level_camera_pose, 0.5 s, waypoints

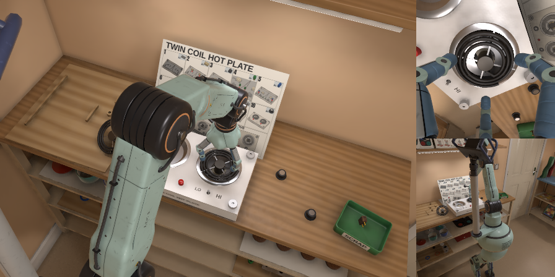R 82 911 618, 0 100 2, 99 0 16, 94, tips 0 -54 147, 47 27 147, -48 28 147. Base. Camera 1030, 4 80 60, 100 -5 0
R520728404500600502599500516094t500500500i500500500m500500500 B500500500

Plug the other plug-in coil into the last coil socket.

R495725421514598513580482557142t500471500i524514499m476513499
